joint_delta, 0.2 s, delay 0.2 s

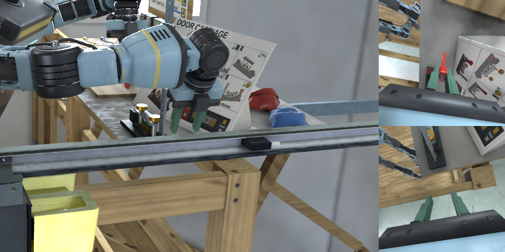R joints 124 32 -90 64 -63 95 -84, 594 -198 108, -18 33 -93, 88 48 0, 45. L joints 131 63 -80 129 108 -88 8, 390 219 145, 12 -22 -97, 87 48 0, 15. Torso joints 411. Base. Camera 674 -1553 555, -5 95 -31, 99 8 8

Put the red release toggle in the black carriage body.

L502340477430464531583485 B500500500
